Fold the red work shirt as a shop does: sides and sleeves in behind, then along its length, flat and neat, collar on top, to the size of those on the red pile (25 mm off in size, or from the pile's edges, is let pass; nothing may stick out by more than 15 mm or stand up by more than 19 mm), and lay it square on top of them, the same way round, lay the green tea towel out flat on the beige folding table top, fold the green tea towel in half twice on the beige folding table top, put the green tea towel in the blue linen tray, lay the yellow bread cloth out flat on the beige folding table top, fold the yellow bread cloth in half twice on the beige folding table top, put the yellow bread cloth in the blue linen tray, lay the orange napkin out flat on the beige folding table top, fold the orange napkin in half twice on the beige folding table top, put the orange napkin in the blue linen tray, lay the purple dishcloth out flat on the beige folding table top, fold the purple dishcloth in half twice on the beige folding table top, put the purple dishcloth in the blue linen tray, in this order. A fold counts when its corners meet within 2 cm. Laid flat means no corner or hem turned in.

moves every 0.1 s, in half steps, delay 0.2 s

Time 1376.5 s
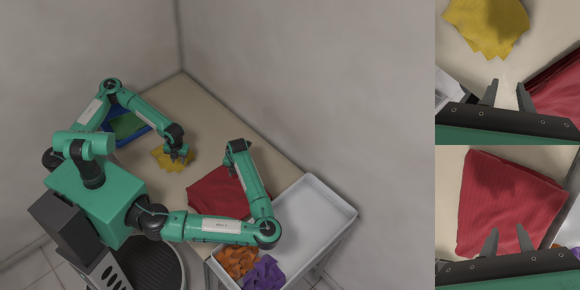C552 R517844474500600500593500463035e540797384 L448850500500600500599500484036e372784554

R476494489500470500500 L472512514500466500500e473500510
R472494490500470500500 L473516512500468500500
R468494488500468500500 L477522511500468500500
R466494486500466500500 L479528511500470500500
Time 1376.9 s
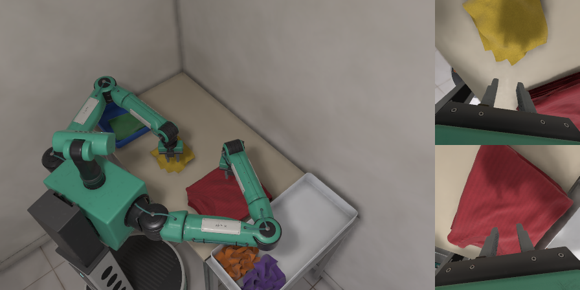C552 R513843472500600500598500481035e540796383 L443852503500600500600500506036e368785556

R464492489500466500500 L483532510500470500500
R462492489500466500500 L483536510500470500500
R462494487500464500500 L485536508500470500500
R462494487500466500500 L485534508500470500500
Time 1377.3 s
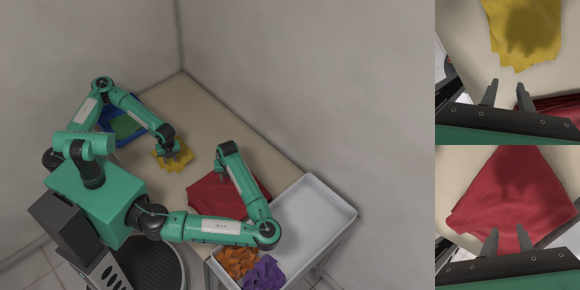C552 R507842470500600500600500505035e540796383 L439858505500600500596500529036e364787557

R462494487500466500500 L483534510500470500500
R464494487500466500500 L483534510500470500500
R468494488498468500500 L485530508500474498500
R470494490498474500500 L487526506500478498500
